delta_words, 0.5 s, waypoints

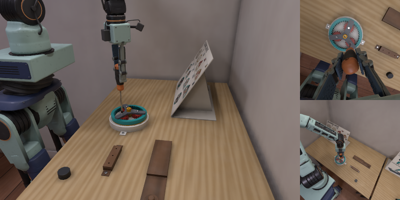R -112 250 768, 1 100 1, 50 0 -87, 31. Base. Camera 466, 0 42 91, 100 1 0

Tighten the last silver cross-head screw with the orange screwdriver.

R down 3 near 2 cw 52 close 11 B500500500
